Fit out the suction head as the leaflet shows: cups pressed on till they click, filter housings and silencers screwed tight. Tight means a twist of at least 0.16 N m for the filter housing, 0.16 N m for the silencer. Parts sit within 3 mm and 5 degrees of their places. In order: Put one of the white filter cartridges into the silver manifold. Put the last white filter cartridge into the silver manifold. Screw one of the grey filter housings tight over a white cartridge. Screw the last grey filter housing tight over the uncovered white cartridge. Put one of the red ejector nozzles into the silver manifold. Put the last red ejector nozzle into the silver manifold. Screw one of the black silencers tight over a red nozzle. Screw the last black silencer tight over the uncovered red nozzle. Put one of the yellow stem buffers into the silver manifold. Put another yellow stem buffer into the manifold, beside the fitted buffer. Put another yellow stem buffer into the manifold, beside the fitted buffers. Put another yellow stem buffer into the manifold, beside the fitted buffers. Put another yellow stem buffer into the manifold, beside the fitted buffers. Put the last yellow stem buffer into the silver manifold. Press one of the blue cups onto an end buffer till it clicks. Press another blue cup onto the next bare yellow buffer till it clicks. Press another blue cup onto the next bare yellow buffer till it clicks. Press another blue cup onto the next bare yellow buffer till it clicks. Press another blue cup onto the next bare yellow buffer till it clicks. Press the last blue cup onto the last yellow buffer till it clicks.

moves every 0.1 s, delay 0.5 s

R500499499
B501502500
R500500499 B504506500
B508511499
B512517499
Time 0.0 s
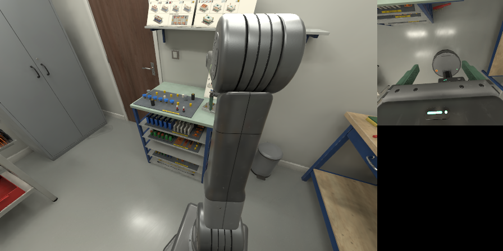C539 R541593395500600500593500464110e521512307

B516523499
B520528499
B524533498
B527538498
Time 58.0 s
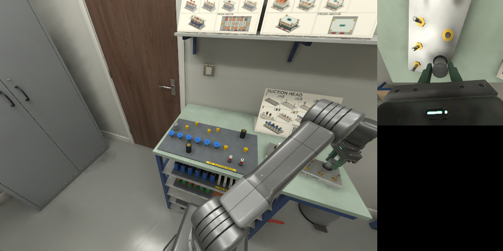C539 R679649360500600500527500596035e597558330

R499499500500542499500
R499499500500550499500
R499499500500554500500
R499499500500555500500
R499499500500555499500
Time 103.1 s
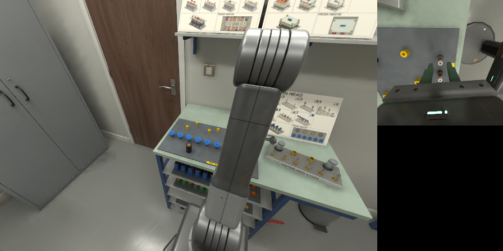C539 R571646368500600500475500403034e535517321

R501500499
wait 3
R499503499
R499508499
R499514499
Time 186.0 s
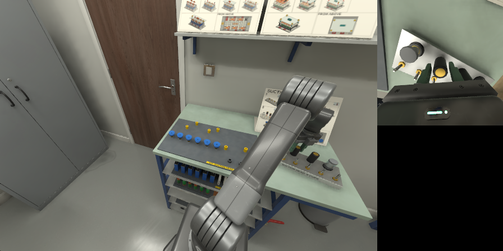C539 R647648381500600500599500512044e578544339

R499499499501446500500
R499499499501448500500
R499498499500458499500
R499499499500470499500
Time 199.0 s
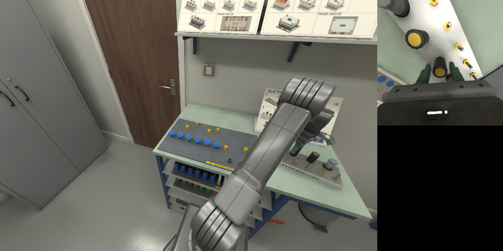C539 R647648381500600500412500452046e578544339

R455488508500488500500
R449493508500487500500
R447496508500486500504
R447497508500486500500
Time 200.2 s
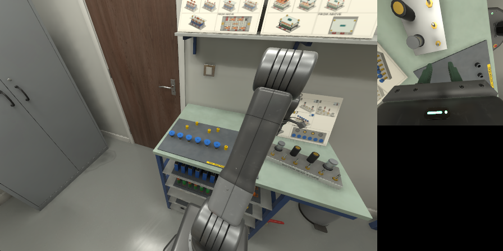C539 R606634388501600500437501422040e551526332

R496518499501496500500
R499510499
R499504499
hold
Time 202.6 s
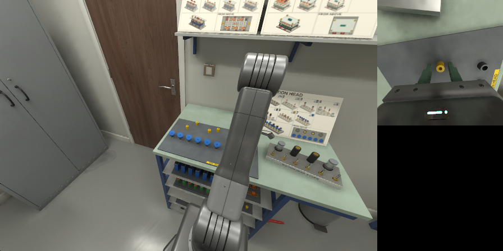C539 R585659392500600500460500408040e546531344

hold
hold
hold
hold
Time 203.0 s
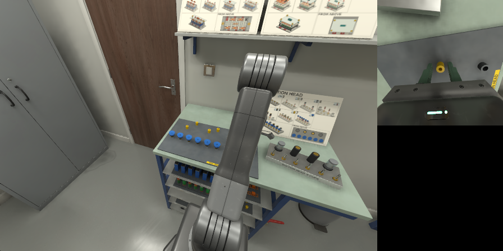C539 R585659392500600500460500408027e546531344

R500493499
R502483498
R507469496
R513460492
R524459486
R533464481
R541472478
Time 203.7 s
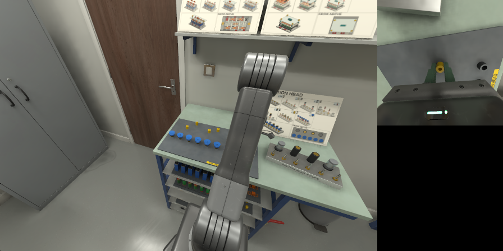C539 R585657391500600500460500408018e546530343

R545481475499499500500
R547487474
R547492474
R547496473
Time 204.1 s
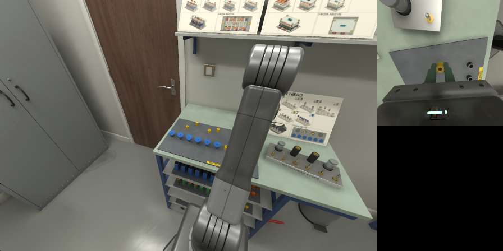C539 R593641387500600501460501408018e545525334

R548498473
R548499473
R547499473
R547499473
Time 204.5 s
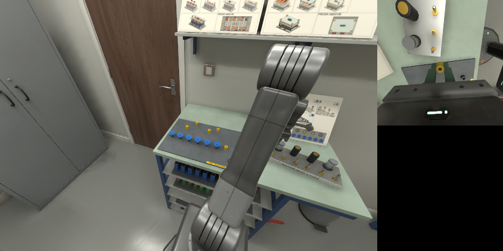C539 R613633377500600500461500408018e552524328

R548500473
R548501473500499499500
R547501473
R545502474
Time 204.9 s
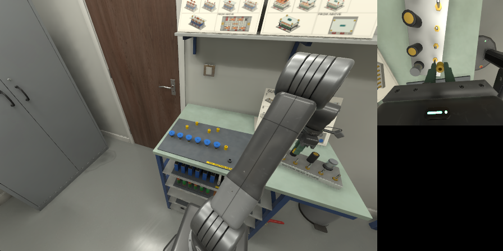C539 R634633365499600500461500408018e563527325

R542504476
R534507480
R525508485
R514508492
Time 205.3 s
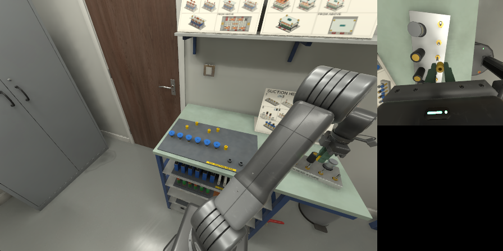C539 R656633354500600500462500408018e576534323

R505508497
hold
hold
R498499499
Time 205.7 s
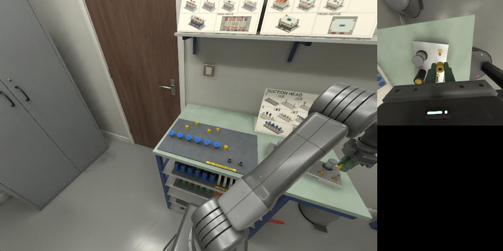C539 R673636344500600500462500408018e589542321

hold
hold
hold
hold
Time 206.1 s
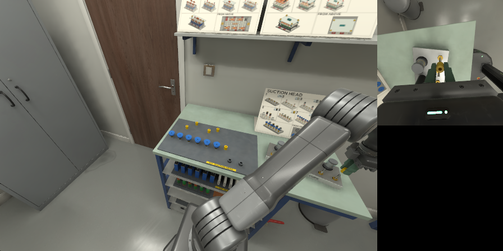C539 R676639343500600500462500408018e592546320

R498499500
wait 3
R498505499
R498512499
R499516500
R499516500
R498516500
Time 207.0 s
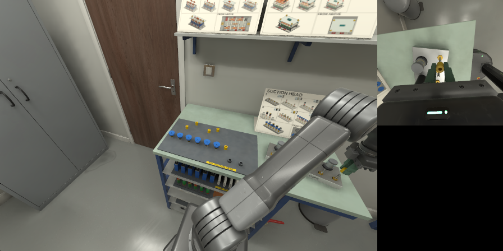C539 R675639343500600500462500408018e592545320

R498516499
R498514499
R499510499
R499505499
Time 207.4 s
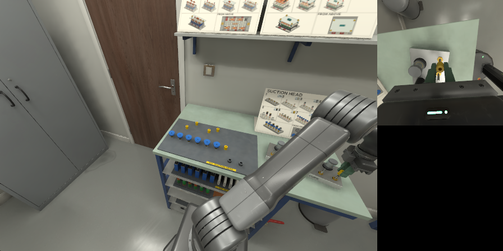C539 R675644343500600500462500408018e593547321

hold
hold
R499500500500500500514
hold
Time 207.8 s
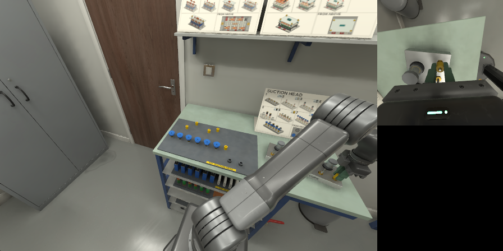C539 R675651343500600500462500408018e595550322

hold
hold
hold
hold
R499492499
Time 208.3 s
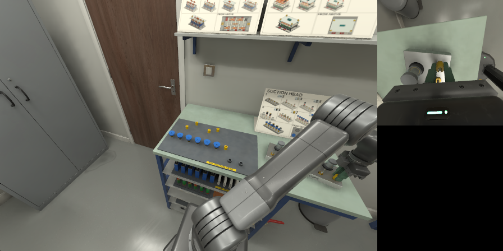C539 R675652343500600500462500408018e596550322

R498485500
R492479502500498500500
R484476506500497500500
R470479512500495500500
R459485518500494500508
R453490521500493500500
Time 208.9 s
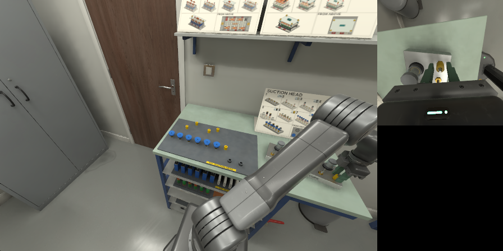C539 R675651343500600500462500408032e595550322

R451494520500493500500
R451496520500493500500
R451497521500493501500
R451498521500493501500
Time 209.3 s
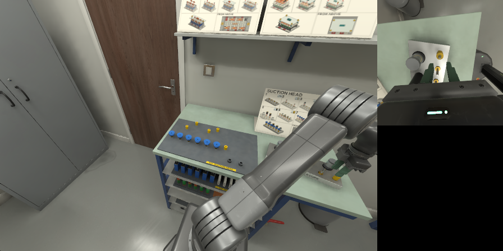C539 R668643346500600500466500406032e588543322

R451499521500493500500
R451499521501493500500
R451498520501493500500
R451499520500493501500
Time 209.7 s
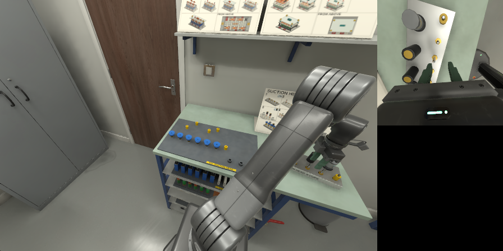C539 R648640355501600500476500403040e575533324

R451499521500492501500
R452499521500493500500
R451499520500493500500
R451499520500493500500
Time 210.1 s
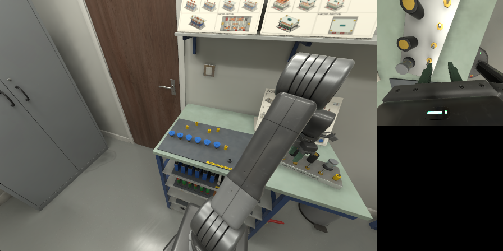C539 R627640365500600500487500401040e562527325

R451500520500493501500
R452501520501493501500
R452502521501493500500
R452504520500493500500
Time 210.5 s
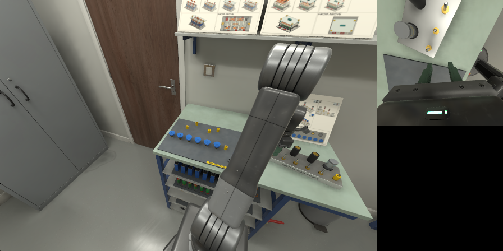C539 R609639373500600500497500400040e551523327

R453506520500493501500
R456511519500493501500
R460515516500493501500
R471518511501495501500
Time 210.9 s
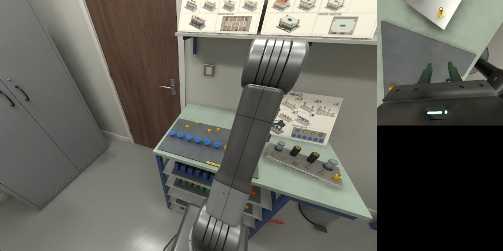C539 R585640383500600500508500400040e541521328

R483518507501496500500
R493515503
R498509500
R500504498
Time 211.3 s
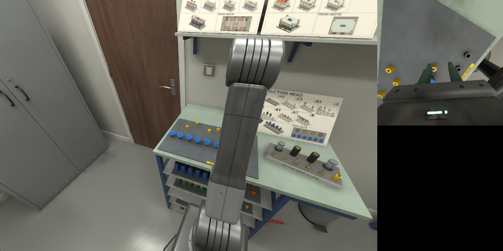C539 R565643392500600499519499402040e532521333

R500501499
hold
hold
hold
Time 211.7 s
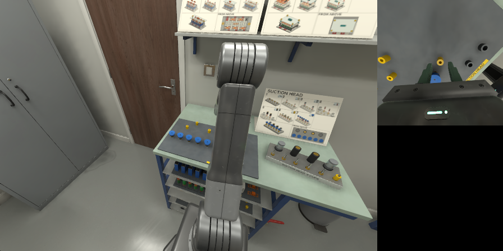C539 R556650396501600500525500403040e529524338

hold
hold
R501499498
hold
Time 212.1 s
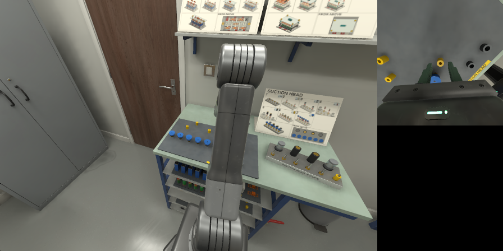C539 R556652396500600500525500403040e530525339

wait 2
R500503500
R500507500
R500512499
R500515498
R500513499
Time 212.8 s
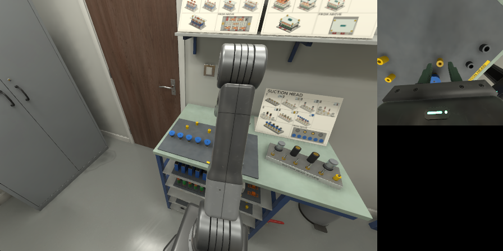C539 R556652396500600500525500403040e530525339

R500508499
hold
hold
R500499499500500500470
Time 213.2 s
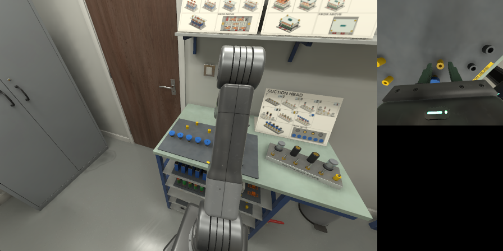C539 R556656396500600500525500403040e530526341

hold
R500500499
hold
hold
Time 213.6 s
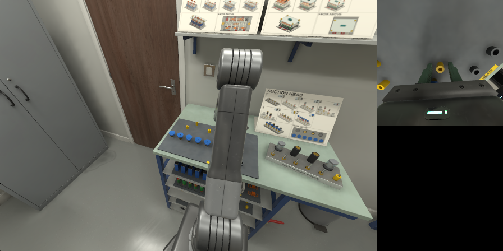C539 R557659396500600500525500403040e531528344

hold
hold
hold
R500492499
R502483499
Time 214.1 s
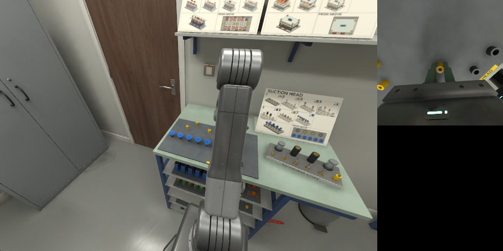C539 R557659396500600500525500403018e531528344

R507469496
R515459493
R526459488
R537465484
R544473480
R548481479
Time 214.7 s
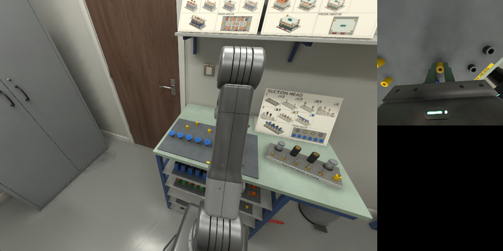C539 R557656396500600500525500403018e531526342

R550488478
R551493478
R551496478
R551498477
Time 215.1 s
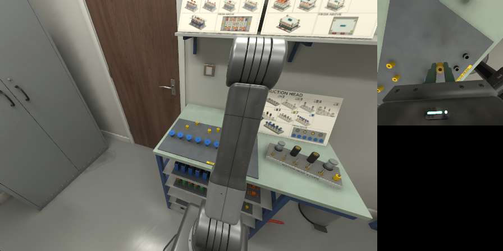C539 R570638390500600500525500403018e533520330

R551499477
R551500478
R551500478
R551499478
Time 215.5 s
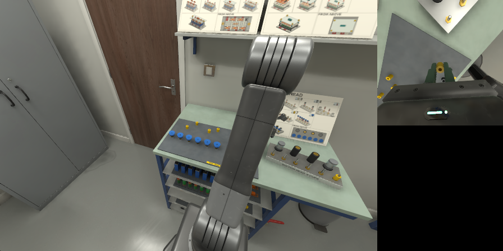C539 R592633381500600500525500403018e541520325

R551500478
R550500477
R550500477
R550501478
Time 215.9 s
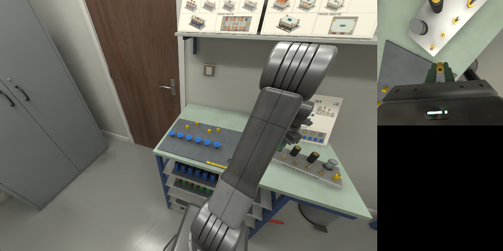C539 R615633371500600500525500403018e552522325

R549503478
R546505480
R537506483
R526508488
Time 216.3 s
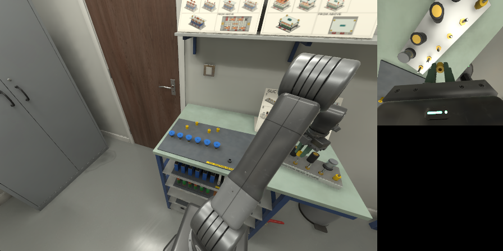C539 R637633362500600500525500403018e565527324

R514508493
R505508497
R500504499
hold
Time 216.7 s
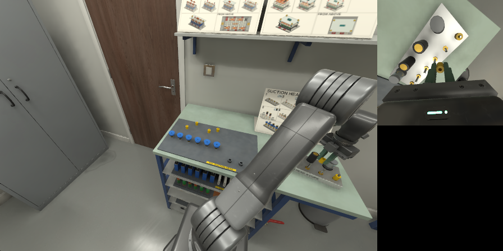C539 R656635354500600500525500403018e579536323

hold
hold
hold
hold
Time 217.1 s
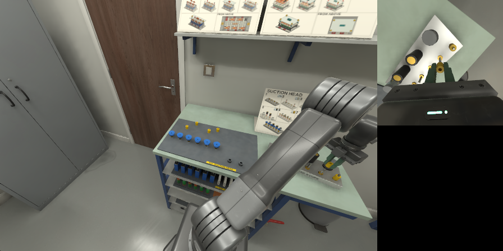C539 R664639351500600500525500403018e585540323

R498499500
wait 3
R498505499
R498512499
R498516499
R499516499
R499515499
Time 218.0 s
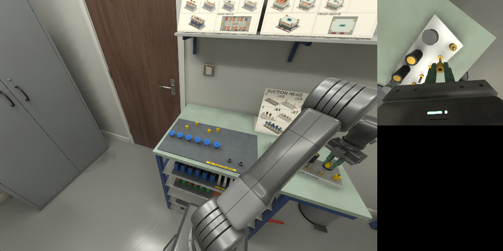C539 R664639351500600500525500403018e585540323

R498516499
R498514500
R498511500
R498506499
